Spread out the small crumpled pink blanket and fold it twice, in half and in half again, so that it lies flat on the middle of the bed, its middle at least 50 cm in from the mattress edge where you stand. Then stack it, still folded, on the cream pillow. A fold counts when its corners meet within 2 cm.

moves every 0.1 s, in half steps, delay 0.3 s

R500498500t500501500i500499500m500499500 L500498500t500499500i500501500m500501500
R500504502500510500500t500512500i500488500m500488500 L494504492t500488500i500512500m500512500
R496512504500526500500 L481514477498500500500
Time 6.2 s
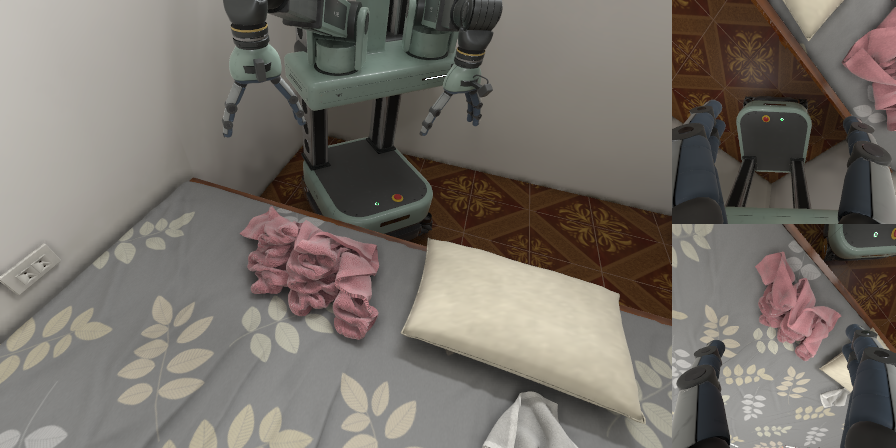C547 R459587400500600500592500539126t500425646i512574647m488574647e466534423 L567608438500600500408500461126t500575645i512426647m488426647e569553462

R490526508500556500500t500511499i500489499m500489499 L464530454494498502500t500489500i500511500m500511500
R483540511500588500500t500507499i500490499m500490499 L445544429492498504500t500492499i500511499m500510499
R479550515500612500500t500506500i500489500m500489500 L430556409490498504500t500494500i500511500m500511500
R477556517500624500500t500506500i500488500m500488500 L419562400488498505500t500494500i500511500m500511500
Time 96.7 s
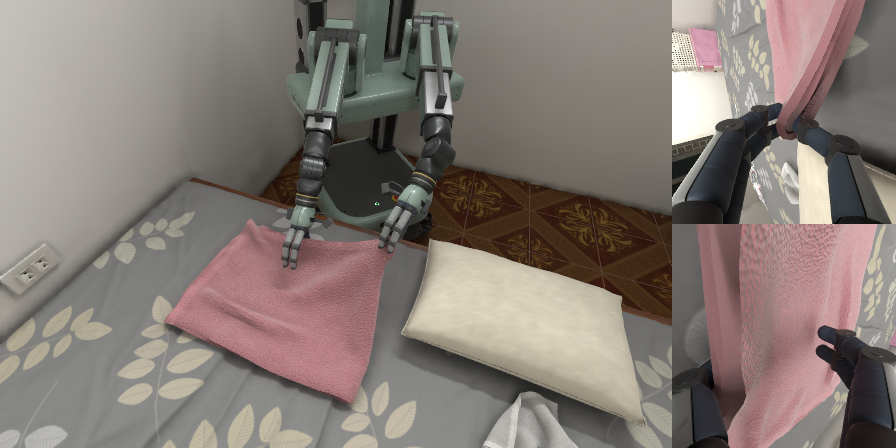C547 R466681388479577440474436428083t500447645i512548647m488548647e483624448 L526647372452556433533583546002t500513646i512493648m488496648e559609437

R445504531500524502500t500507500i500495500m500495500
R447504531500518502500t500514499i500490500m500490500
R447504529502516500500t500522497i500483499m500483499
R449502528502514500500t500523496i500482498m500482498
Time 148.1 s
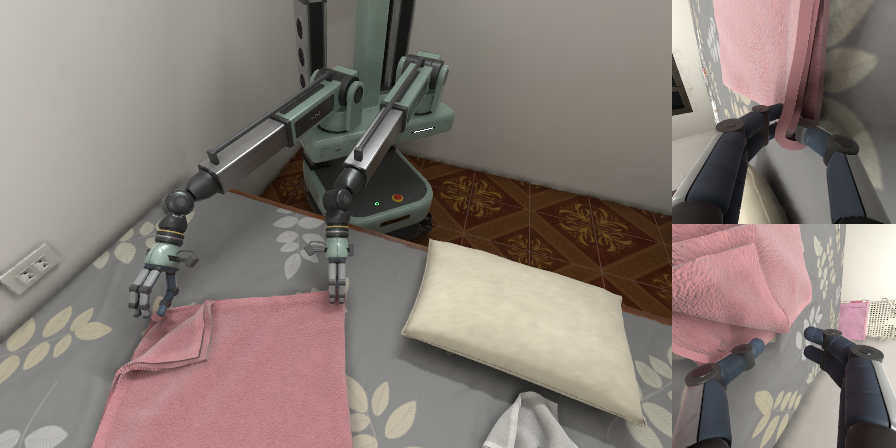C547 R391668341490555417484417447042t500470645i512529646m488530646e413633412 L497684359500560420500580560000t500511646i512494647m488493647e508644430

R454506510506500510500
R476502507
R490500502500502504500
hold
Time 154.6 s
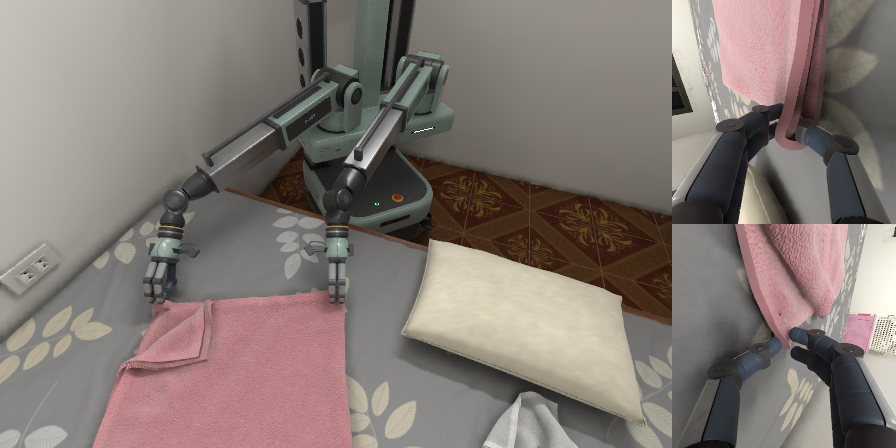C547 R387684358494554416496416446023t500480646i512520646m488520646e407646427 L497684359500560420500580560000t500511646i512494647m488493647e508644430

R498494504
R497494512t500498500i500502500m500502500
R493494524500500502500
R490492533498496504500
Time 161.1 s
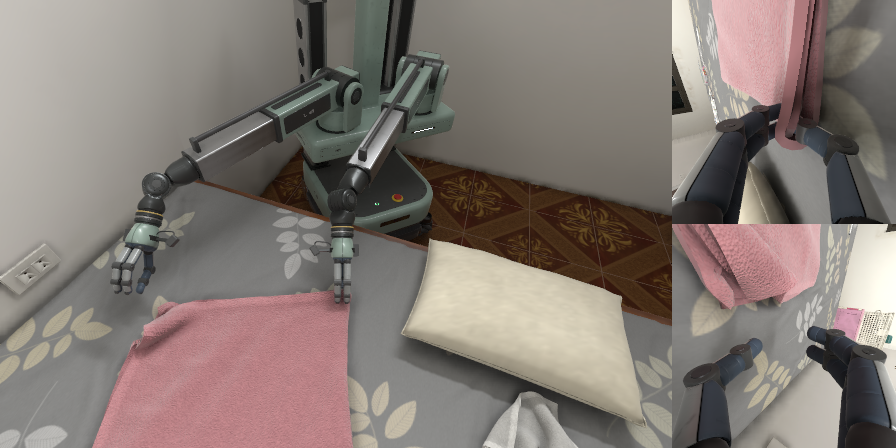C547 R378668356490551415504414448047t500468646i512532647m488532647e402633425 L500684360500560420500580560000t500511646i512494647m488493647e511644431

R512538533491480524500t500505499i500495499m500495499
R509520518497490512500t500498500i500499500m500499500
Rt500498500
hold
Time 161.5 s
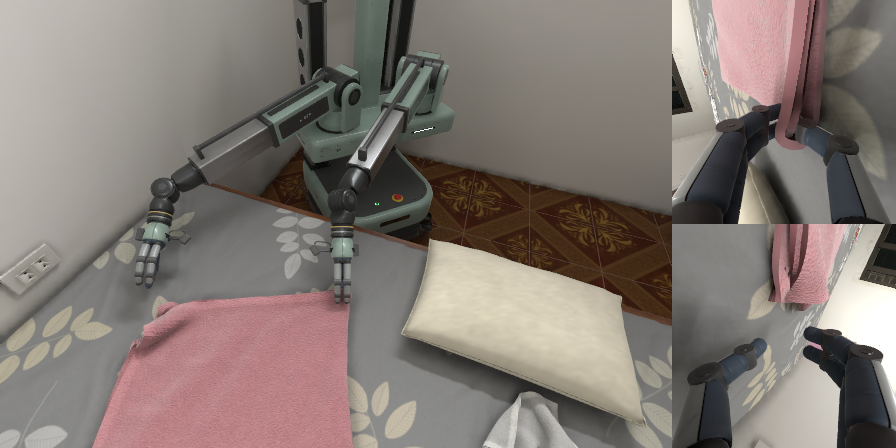C547 R378679367499541409535415461038t500473645i512528646m488528646e398649439 L500684360500560420500580560000t500511646i512494647m488493647e511644431

hold
hold
R512496499502502500500t500498500i500502500m500503500
R528494499504502498500
R550490498508504498500
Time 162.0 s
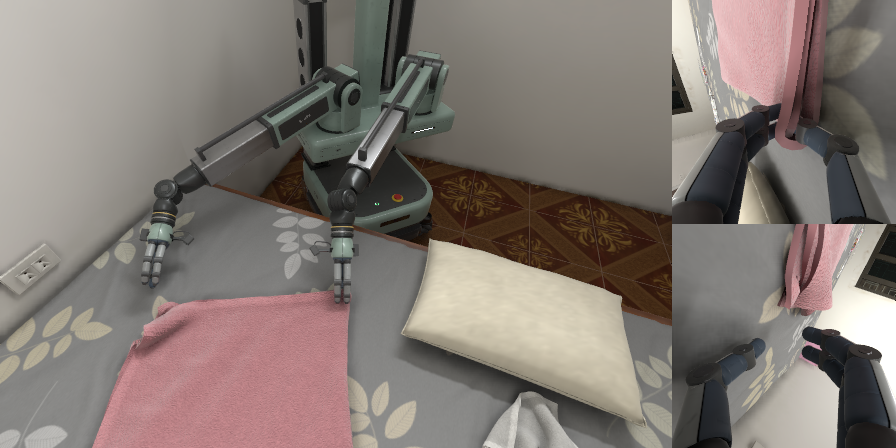C547 R379680368500541409537415462039t500471645i512528646m488527646e398650440 L500684360500560420500580560000t500511646i512494647m488493647e511644431

R568488495510506496500
R578490488510508496500
R579492480
R567496475504504498500
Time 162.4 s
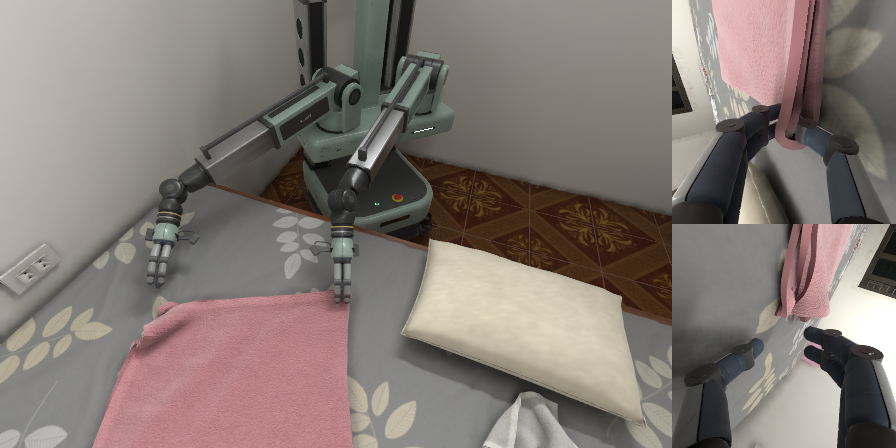C547 R384680368499543410536416459043t500469645i512529646m488530646e402649440 L500684360500560420500580560000t500511646i512494647m488493647e511644431

R553500475
R533500482
R517500489
hold
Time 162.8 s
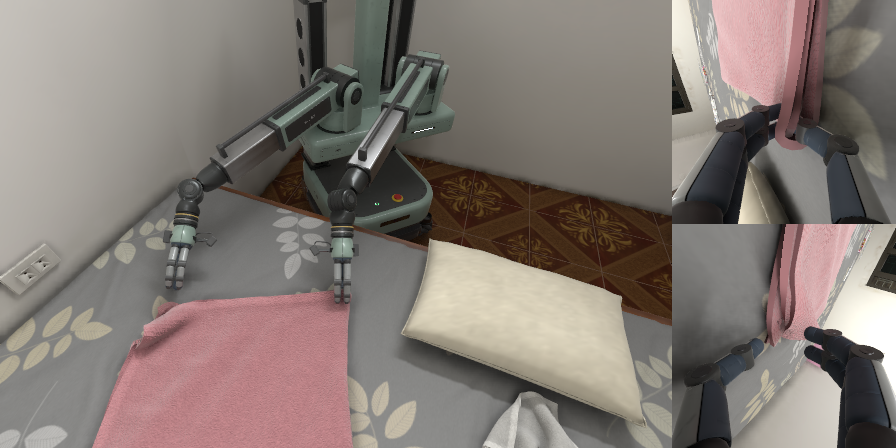C547 R398679364497547412532417455043t500469645i512529646m488530646e416646436 L500684360500560420500580560000t500511646i512494647m488493647e511644431

hold
hold
R514498503500498502500
R530500505500496502500t500503500i500498500m500498500
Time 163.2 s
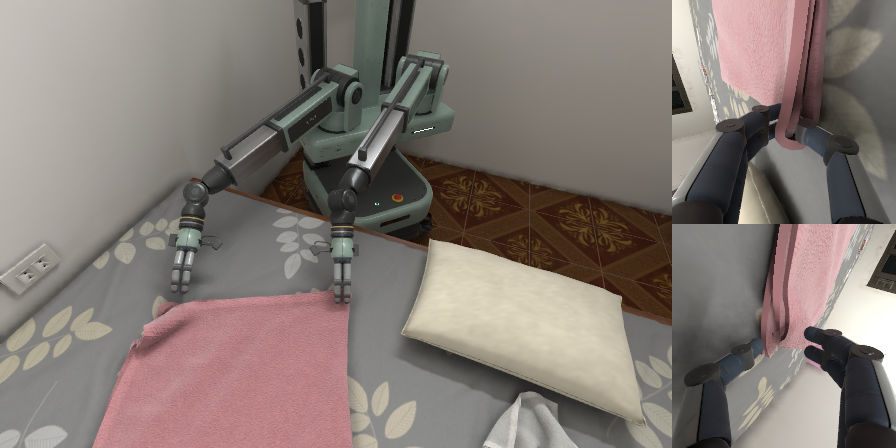C547 R400680363497547412532417455043t500469645i512529646m488530646e418646435 L500684360500560420500580560000t500511646i512494647m488493647e511644431

R556502505500492504500t500502500i500499500
R576504506500488504500t500503500i500498500
R590504508500486506500t500499500i500501500m500501500
R594506507500484506500t500499500i500500501m500499500
R592506508498484506500t500499500
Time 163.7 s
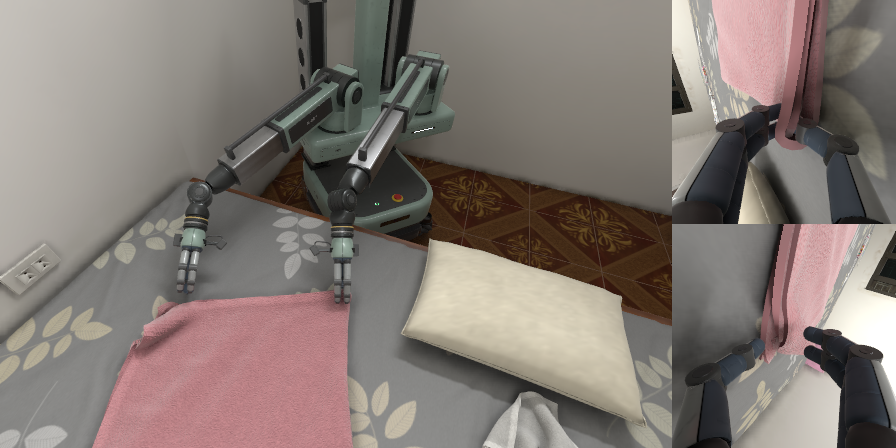C547 R404680363498547412534417455041t500471645i512528646m488529646e421647436 L500684360500560420500580560000t500511646i512494647m488493647e511644431

R586504506498486506500
R566502505500490504500
R544500504500494502500
R524500503
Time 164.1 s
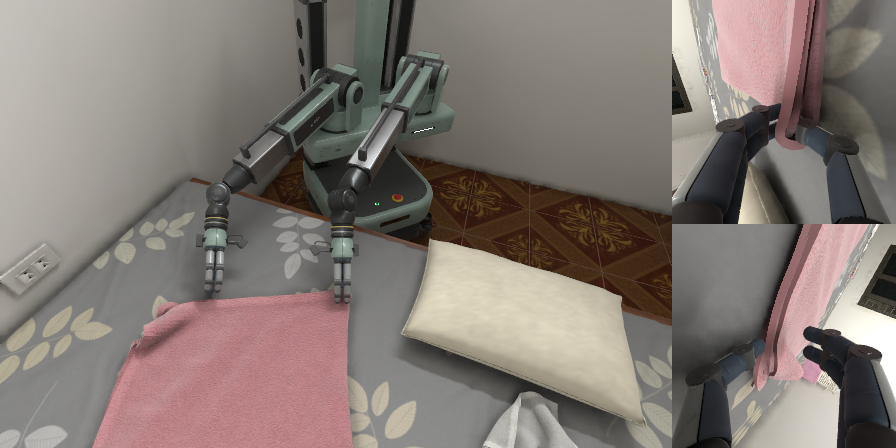C547 R420682364504547412541419459041t500471645i512529647m488528646e432647438 L500684360500560420500580560000t500511646i512494647m488493647e511644431

hold
hold
hold
R506500492512506491500
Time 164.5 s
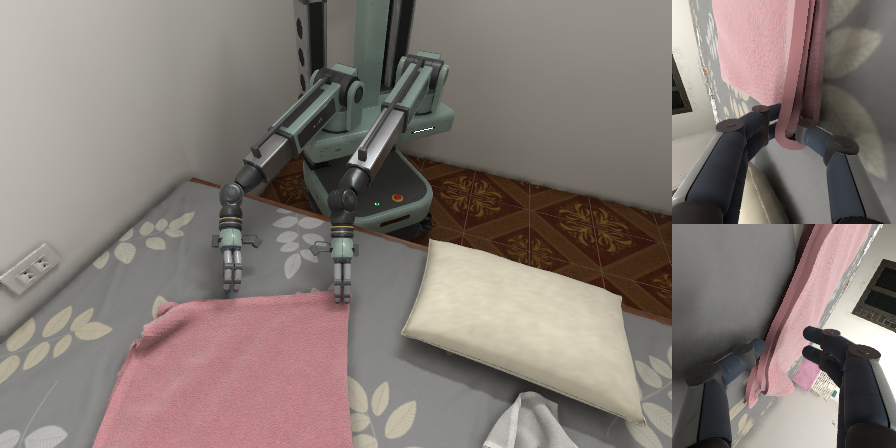C547 R429682365507547412544419461040t500471645i512528647m488528646e439648439 L500684360500560420500580560000t500511646i512494647m488493647e511644431

R511504483521512483500
R515506477529516477500
R515508475529518475500
R511506475
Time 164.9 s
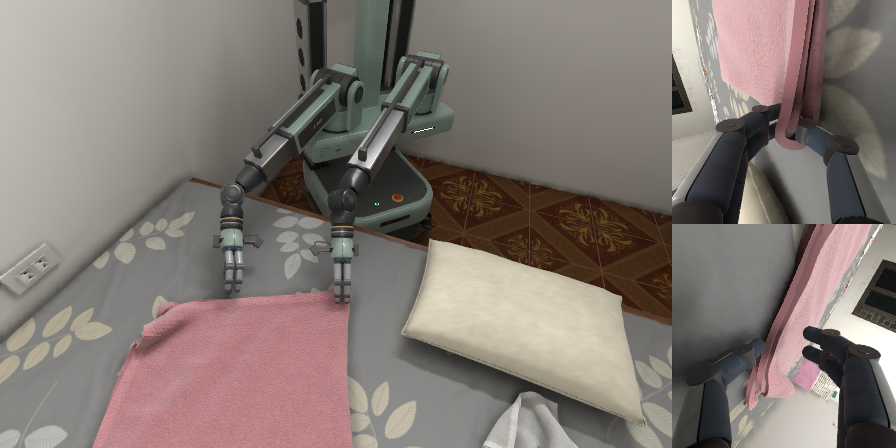C547 R430683365507549413541419457040t500471645i512528647m488528646e439646437 L500684360500560420500580560000t500511646i512494647m488493647e511644431

R509502476508508490500
R507498478498502496500
R505494480t500499501
R503488484494500500500
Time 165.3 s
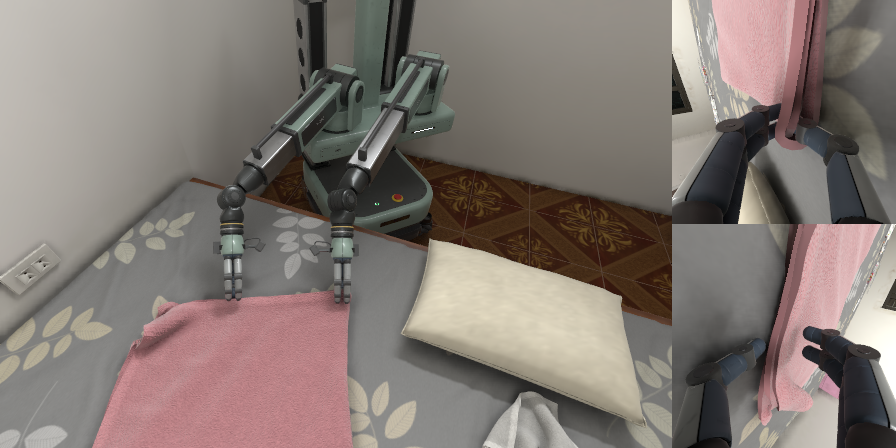C547 R432684361507560420528422444040t500471645i512528647m488528646e440643431 L500684360500560420500580560000t500511646i512494647m488493647e511644431

R501484486494500500500t500499501
R501482486494500500500
R501482482494500500500
R503486480494500500500
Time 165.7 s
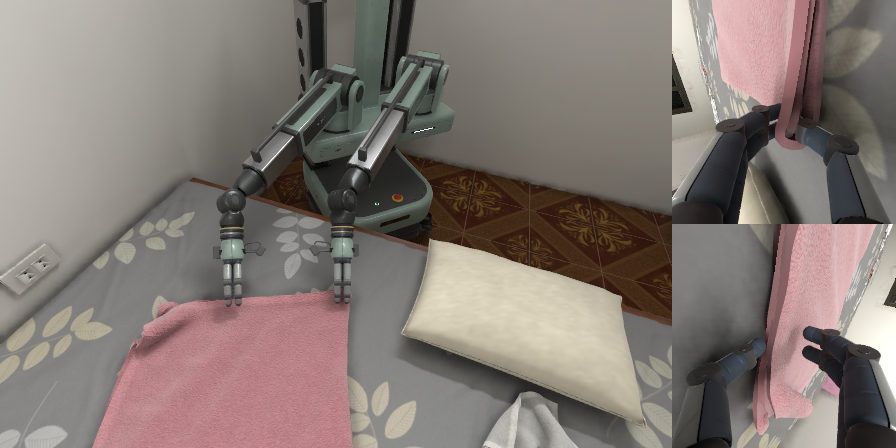C547 R433684357507559419526421445040t500471646i512528647m488528646e441643428 L500684360500560420500580560000t500511646i512494647m488493647e511644431

R505490476494500500500
R505494474494500500500
R503496472494500500500t500500499
hold
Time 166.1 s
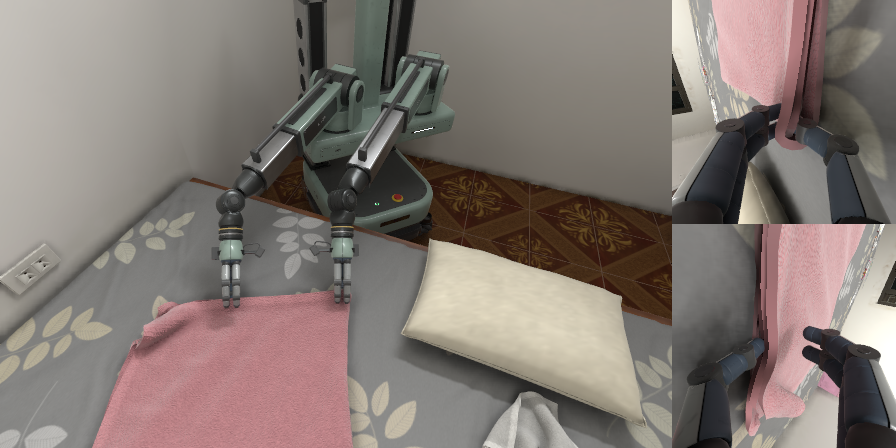C547 R433681354507556418525419447040t500471646i512528647m488528646e441643426 L500684360500560420500580560000t500511646i512494647m488493647e511644431

R502498490
R502496498498500500500
hold
hold
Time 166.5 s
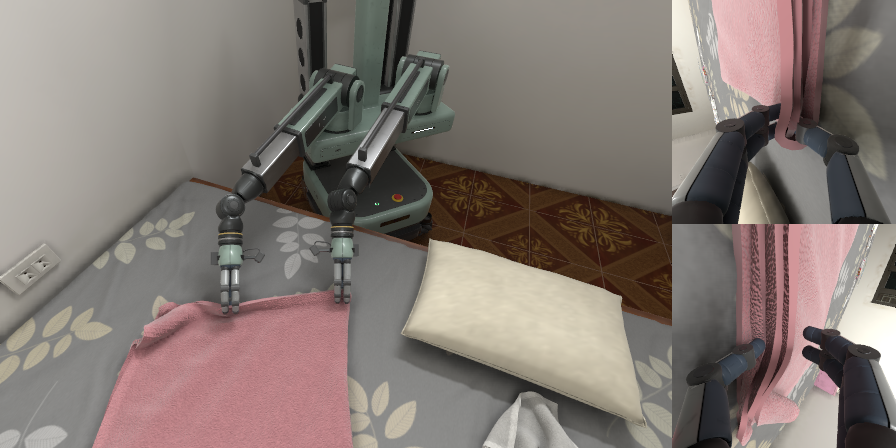C547 R433681350507554416526418449040t500471645i512528647m488528646e441644423 L500684360500560420500580560000t500511646i512494647m488493647e511644431

R500498500
Rt500501501
hold
R500492500
R498486500
R494482500
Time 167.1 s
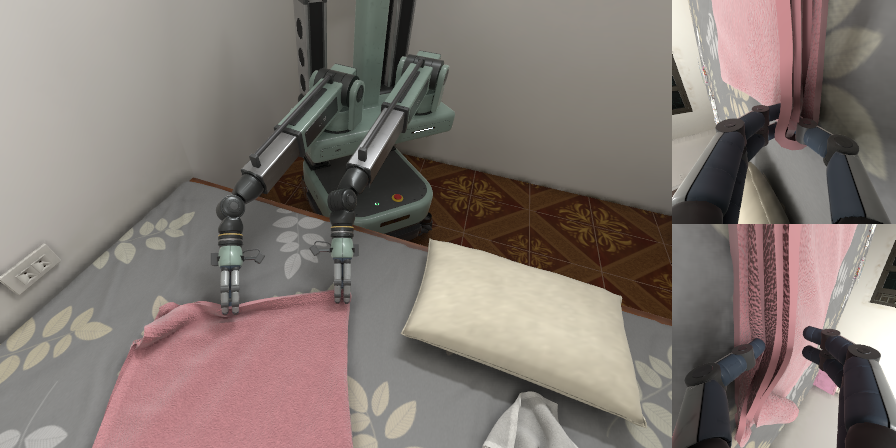C547 R433681350507553416525417450040t500471645i512528647m488528646e441644423 L500684360500560420500580560000t500511646i512494647m488493647e511644431

R492482502
R490486506
R490488508
hold
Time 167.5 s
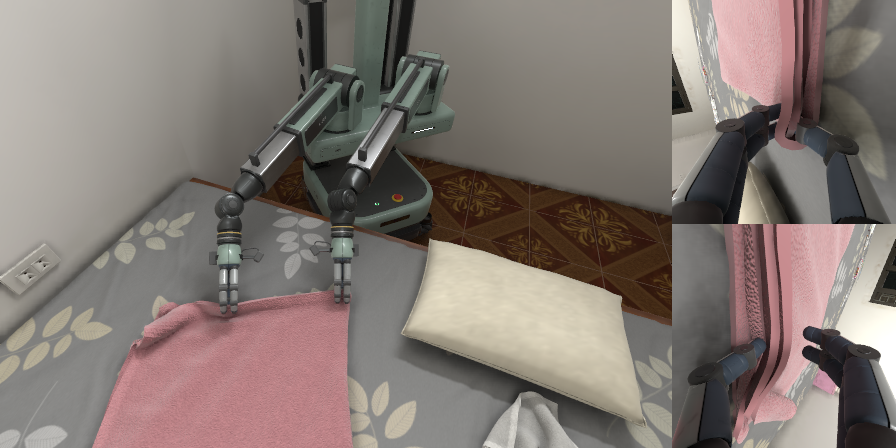C547 R432679350507553416525417450040t500471646i512528647m488528646e440643423 L500684360500560420500580560000t500511646i512494647m488493647e511644431

Rt500499499
R500496502
hold
hold
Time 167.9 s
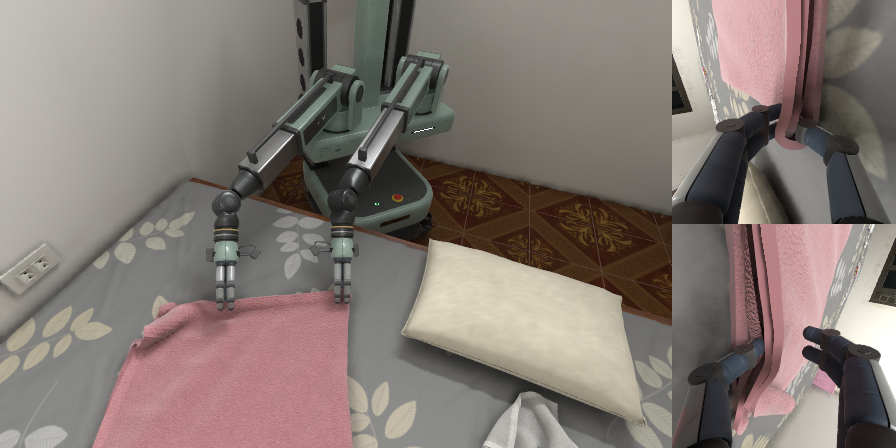C547 R431678351507553416525417450040t500471646i512528647m488528646e439642424 L500684360500560420500580560000t500511646i512494647m488493647e511644431

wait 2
R494494494498502500500
R483494487
R471494481496502500500
R461496480
R453496482496502500500
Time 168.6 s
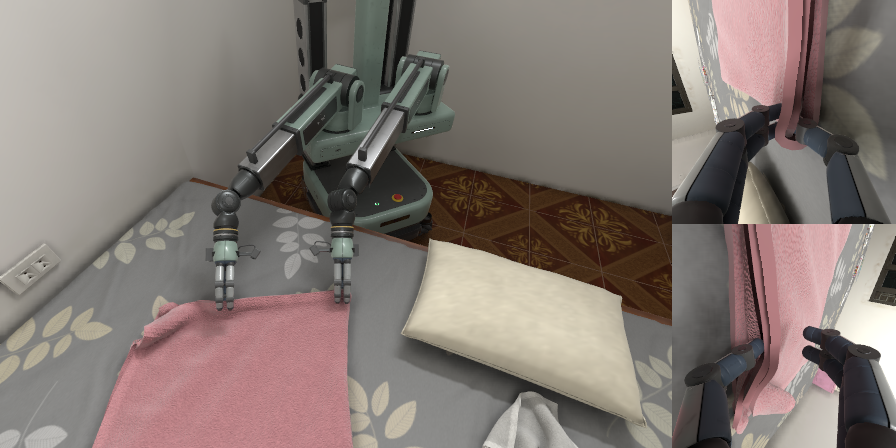C547 R430678350507553415525417450041t500470645i512528647m488528646e438642423 L500684360500560420500580560000t500511646i512494647m488493647e511644431

R447496485t500501501
R445496487496502500500
R445496489496504500500
R447496491
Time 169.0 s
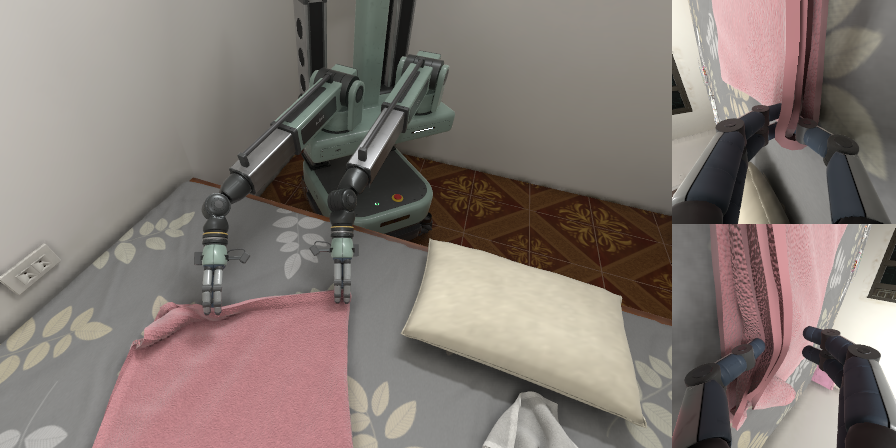C547 R422677347506551414524416452040t500471645i512528647m488528646e432642420 L500684360500560420500580560000t500511646i512494647m488493647e511644431

R456496492496502500500
R470496493t500499500
hold
hold
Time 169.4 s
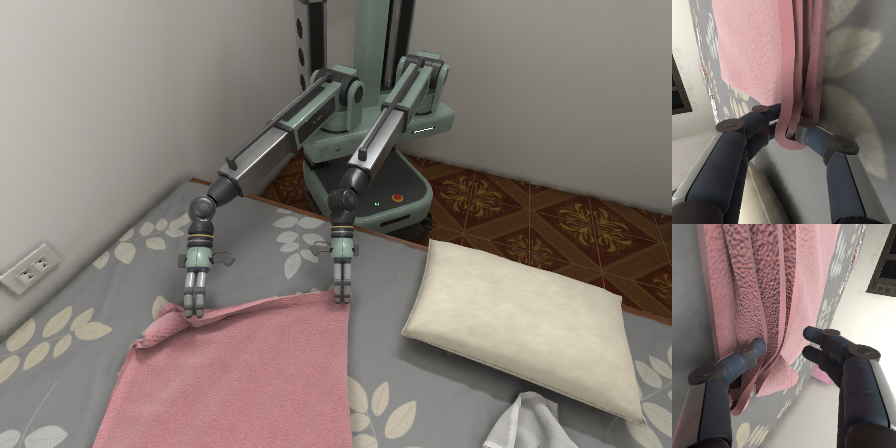C547 R413677345505549413524415453039t500472646i512528647m488528646e424643419 L500684360500560420500580560000t500511646i512494647m488493647e511644431

hold
hold
hold
Rt500500499
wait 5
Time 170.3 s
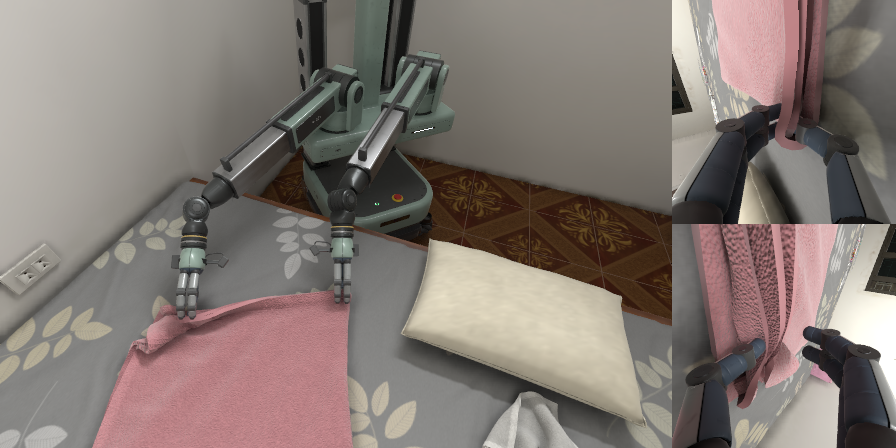C547 R411677344504549413524415454040t500471645i512528647m488528646e422643418 L500684360500560420500580560000t500511646i512494647m488493647e511644431

Rt500500501
R500498502
R500500508
R499504518500498504500
R499510528500496506500
R500516534500494506500
R498518538500494506500
R496518542500494506500
R494514546500494506500
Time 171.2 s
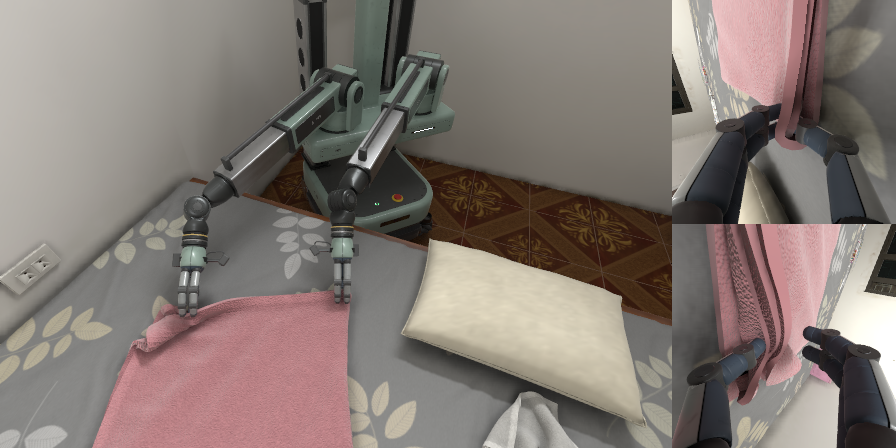C547 R411678347505549413525415454040t500471646i512528647m488528646e422644420 L500684360500560420500580560000t500511646i512494647m488493647e511644431

R492510550502494506500
R488500551502494506500
R484490551500494506500
R488488537
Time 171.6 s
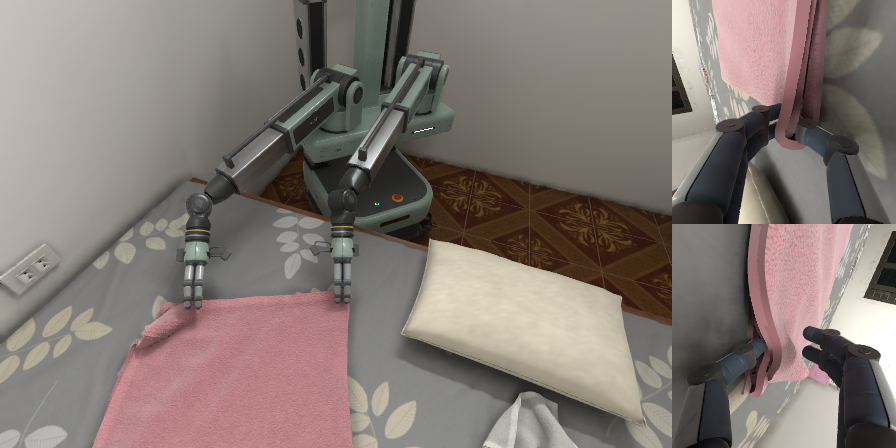C547 R410681354506549413530416455040t500471646i512528647m488528646e422647427 L500684360500560420500580560000t500511646i512494647m488493647e511644431

hold
hold
hold
R502492500502508494500t500497500i500503500m500503501
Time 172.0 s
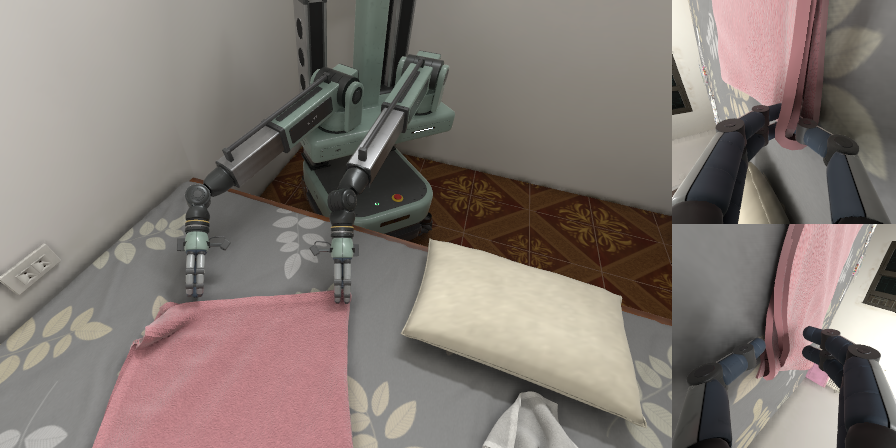C547 R408681363507549413534417456040t500471646i512528647m488528646e419646435 L500684360500560420500580560000t500511646i512494647m488493647e511644431

R502486500503518486500t500495500i500505500m500505501
R504478498503536470500m500505500
R504470494504552456500
R504466494503562448500
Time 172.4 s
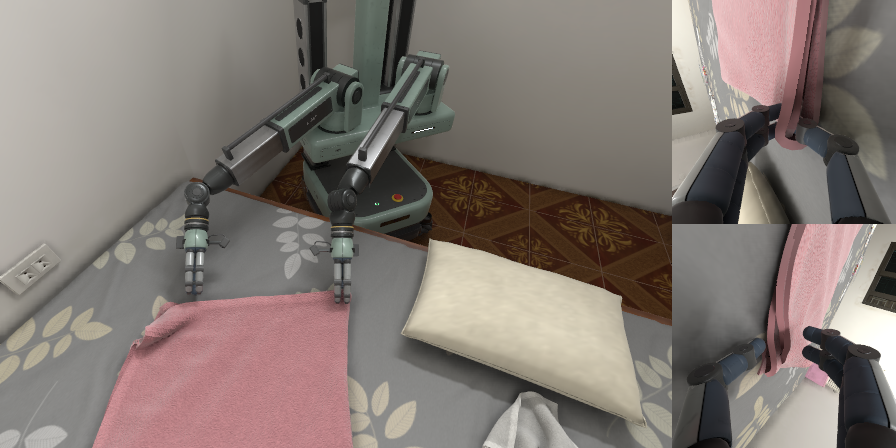C547 R408681363506550414532417454042t500470646i512529647m488529647e420645435 L500684360500560420500580560000t500511646i512494647m488493647e511644431

R504462494503566444500
R504460492503566444500
R504462492503566444500t500497499i500503499m500503500
R504464490503566444500t500497499
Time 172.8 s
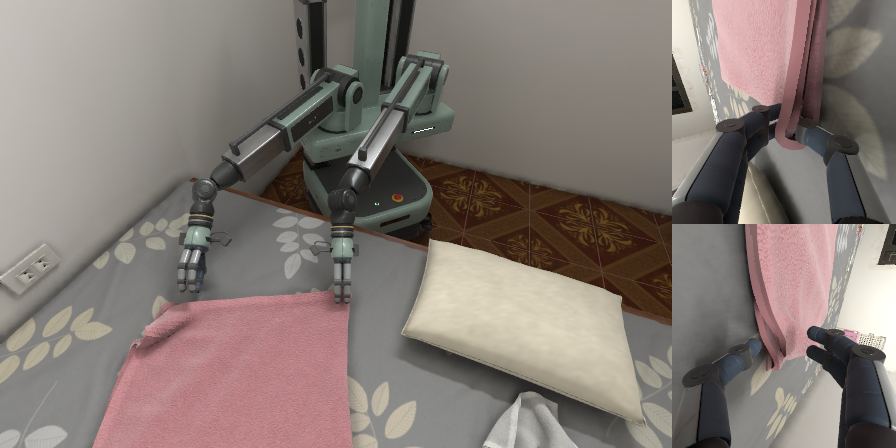C547 R408676362494552415495415448049t500466646i512533647m488533646e428640434 L500684360500560420500580560000t500511646i512494647m488493647e511644431

R501468488499568444500t500497500
R499474484491570446500
R499482482484570449500
R499488480480570451500
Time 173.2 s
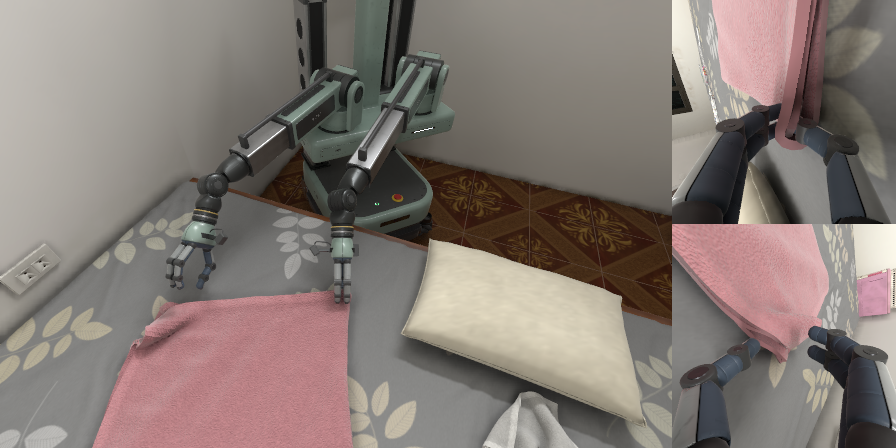C547 R408670361480559422449425457054t500464645i512535646m488535646e434632429 L500684360500560420500580560000t500511646i512494647m488493647e511644431

R501490478478570451500
R499492476476572453500
R499492476476572453500
R499492476476572453500
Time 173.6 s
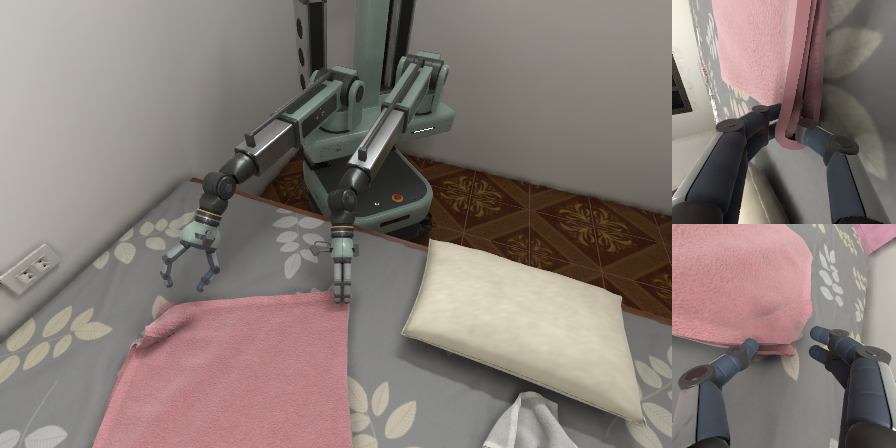C547 R407668358469560427420441486056t500463646i512536646m488535646e439630425 L500684360500560420500580560000t500511646i512494647m488493647e511644431

R499492476476572453500
R499492476476572453500
R497492478478568455500
R499492484482552465500
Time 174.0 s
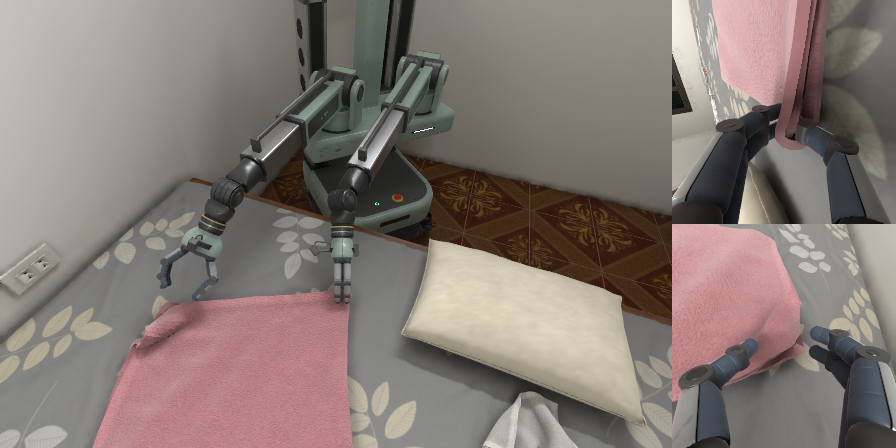C547 R406667354455562436411471534056t500463646i512536646m488536646e445628414 L500684360500560420500580560000t500511646i512494647m488493647e511644431

R499494488489532479500
hold
R500496498498506496500
hold
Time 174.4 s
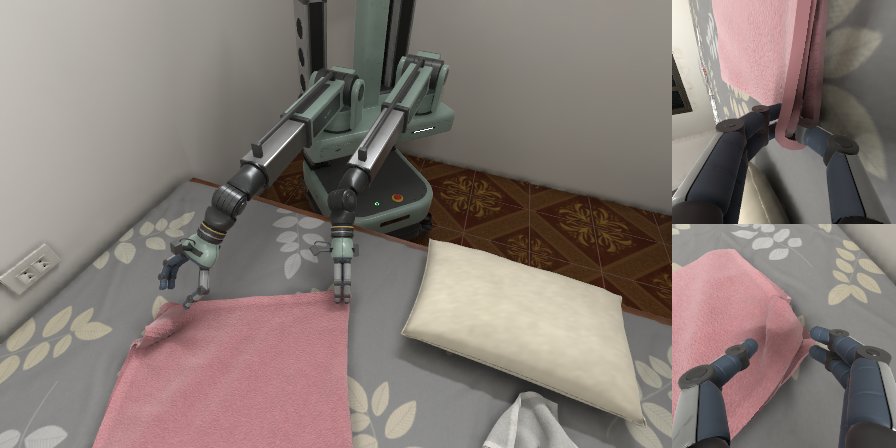C547 R406667350449566445424495564056t500463646i512536646m488536646e446626407 L500684360500560420500580560000t500511646i512494647m488493647e511644431

hold
hold
R502498504502490508500t500501500i500499500m500499500
R502498506507478516500t500505499i500497500m500497500
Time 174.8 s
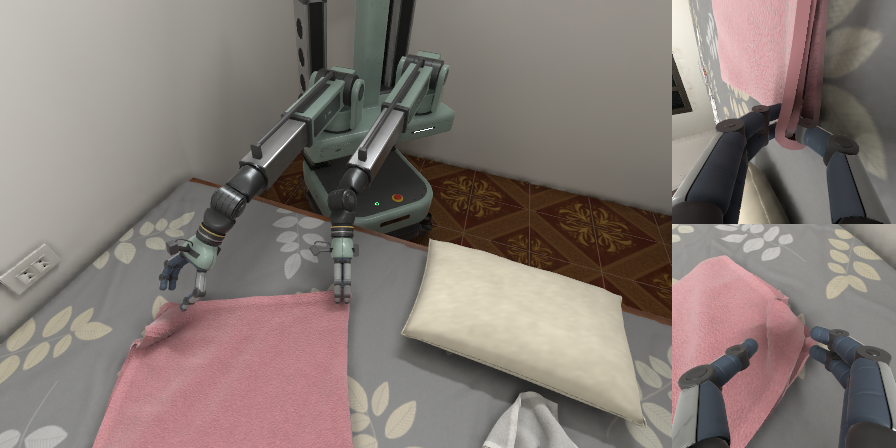C547 R405666350449567447428500570056t500463646i512536646m488536646e446625406 L500684360500560420500580560000t500511646i512494647m488493647e511644431

R503498512513460529500t500501500i500499500m500499500
R503498518518444539500t500505500i500496500m500496500
R503498522522432547500t500502500
R505496522522426551500t500503500i500498500
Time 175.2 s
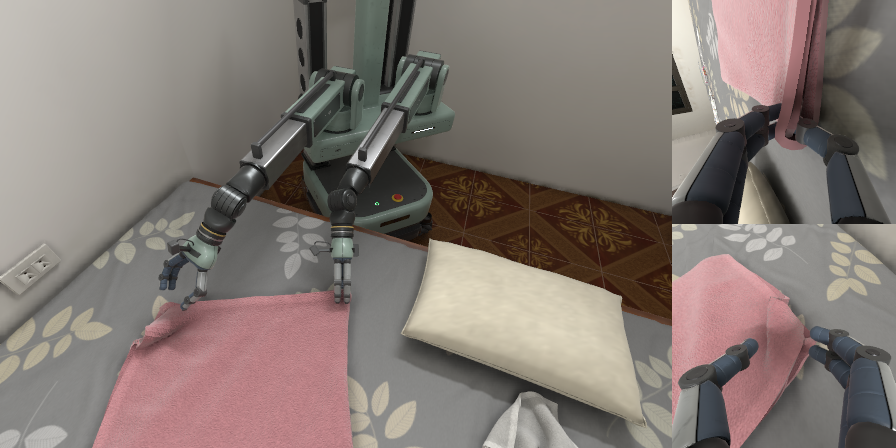C547 R406667350449566445425496566054t500464645i512535646m488535646e447626407 L500684360500560420500580560000t500511646i512494647m488493647e511644431

R505496520523426553500t500501500i500498500
R503496520523426553500t500504500i500498500m500498500
R501500520523426553500t500503500i500496500m500497500
R499504518521426555500t500503500i500498500
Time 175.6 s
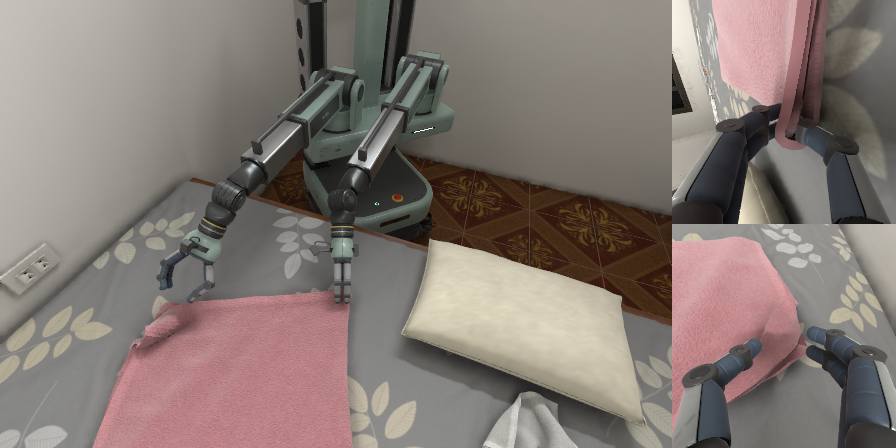C547 R406667353456561434410465527047t500468645i512532646m488532646e443629418 L500684360500560420500580560000t500511646i512494647m488493647e511644431

R499512512517428559500t500501500i500497500
R496518506511430564500t500504500m500497500
R494522504507432564500t500500501i500501500m500500501
R494524502505432566500t500499500i500499500m500499500
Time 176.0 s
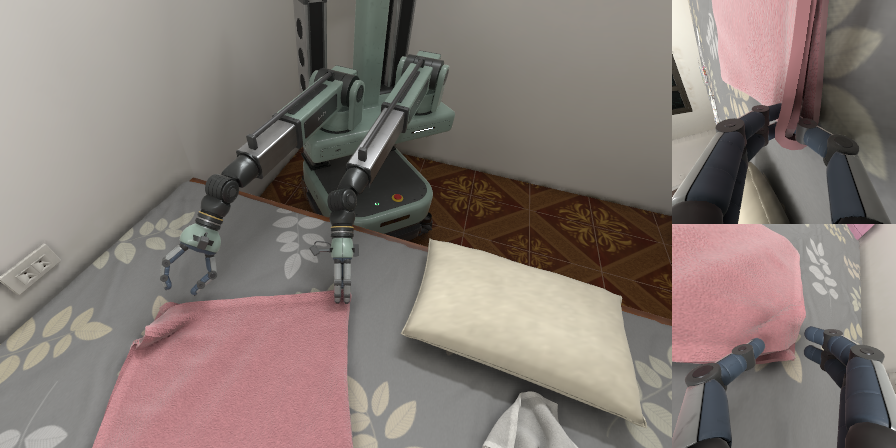C547 R407667356469558425424438484041t500471645i512529646m488529646e438631425 L500684360500560420500580560000t500511646i512494647m488493647e511644431

R494524502505432566500t500498500
R494524500505432564500
R494520500505442554500
R496514500504454544500
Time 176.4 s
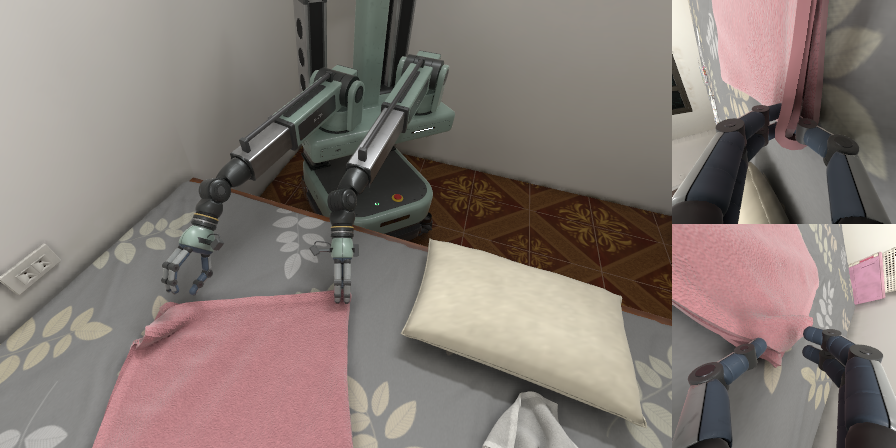C547 R406671357479553418458419459040t500472646i512529646m488528647e433636428 L500684360500560420500580560000t500511646i512494647m488493647e511644431

R498508502501472526500
R500506500501486514500
R502512494
R501522488
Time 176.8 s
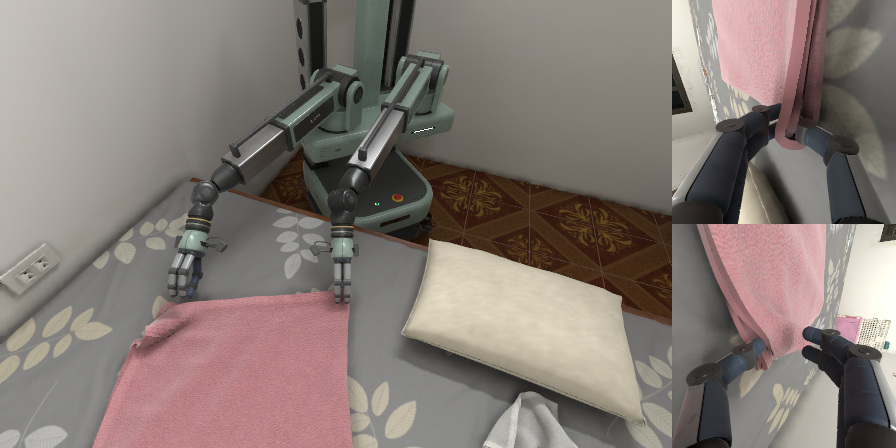C547 R405675357491550414502414450040t500471645i512528646m488527647e425641429 L500684360500560420500580560000t500511646i512494647m488493647e511644431

R503526488
R503522488
R501514486
R501506482
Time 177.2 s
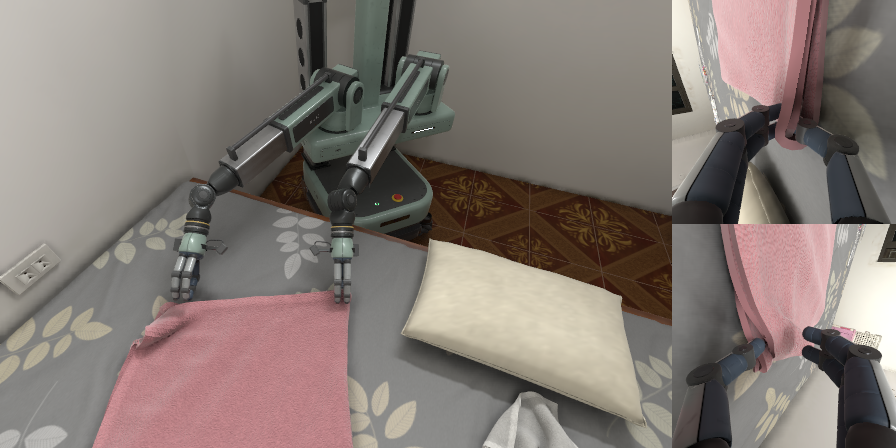C547 R405678356494550414511414450040t500471645i512528646m488527647e424644428 L500684360500560420500580560000t500511646i512494647m488493647e511644431

R501500478
R501496476
R499494474
R499492474
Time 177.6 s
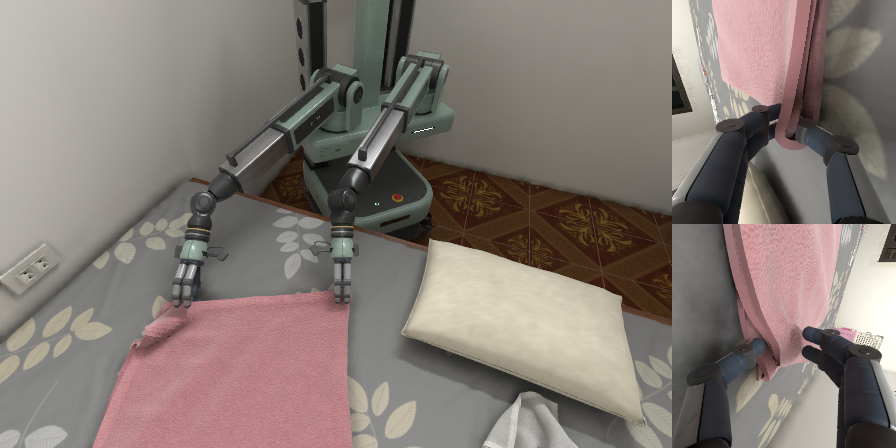C547 R405681353494550414511414450040t500471645i512528646m488527647e424646426 L500684360500560420500580560000t500511646i512494647m488493647e511644431

R501494476
R501494480
R501496486
hold
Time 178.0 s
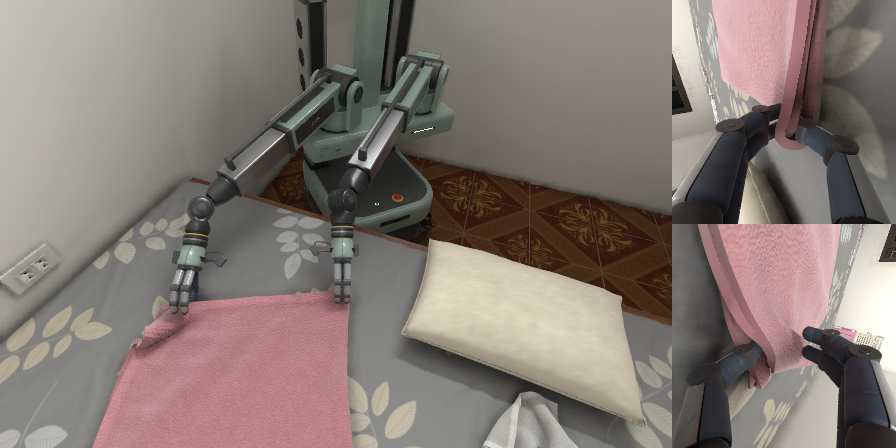C547 R405681348494550414511414450040t500471645i512528646m488527647e423646421 L500684360500560420500580560000t500511646i512494647m488493647e511644431

hold
hold
R500496502t500505500i500496500m500495500
hold
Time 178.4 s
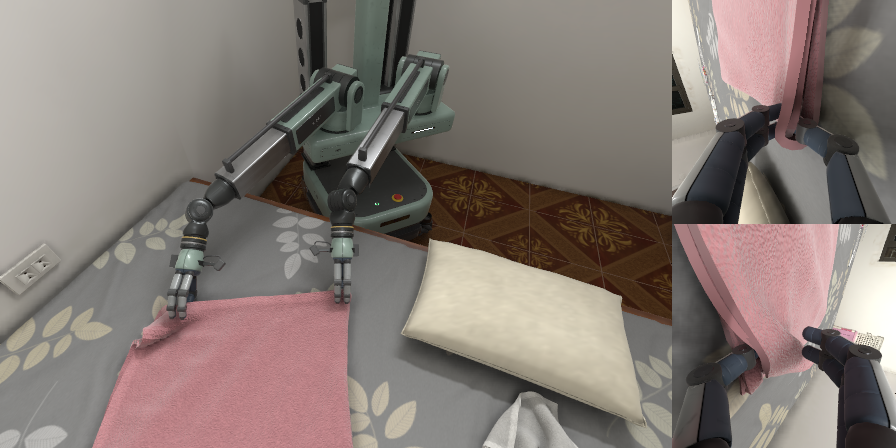C547 R405680346494550414511414450040t500471645i512528646m488527647e423645419 L500684360500560420500580560000t500511646i512494647m488493647e511644431

R500496504t500505500i500496500
Rt500505500i500496500m500495500
Rt500505500i500496500m500495500
Rt500505500i500496500m500495500
R500490502500498502500t500505500i500496500m500495500
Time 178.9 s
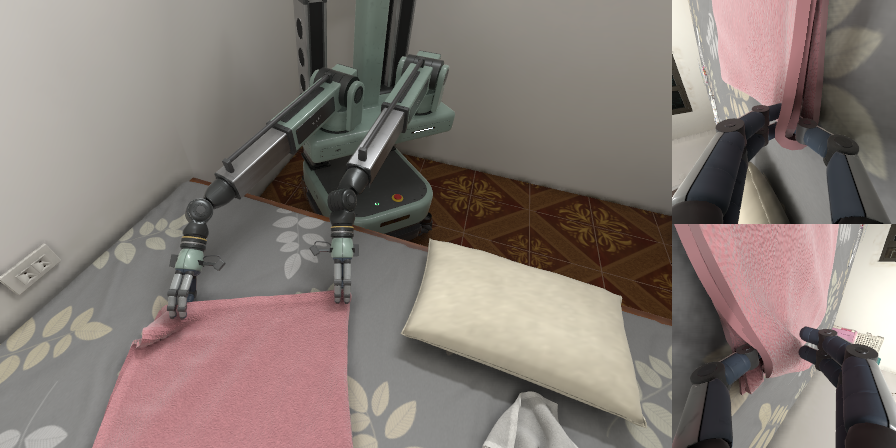C547 R405680346494550414511414450031t500475645i512524646m488523646e423645420 L500684360500560420500580560000t500511646i512494647m488493647e511644431

R500478502500496504500t500505500i500496500m500495500
R498462502500490510500t500505500i500496500m500495500
R498452502501488514500t500505500i500496500m500495500
R498456502501488514500t500505500i500496500m500495500
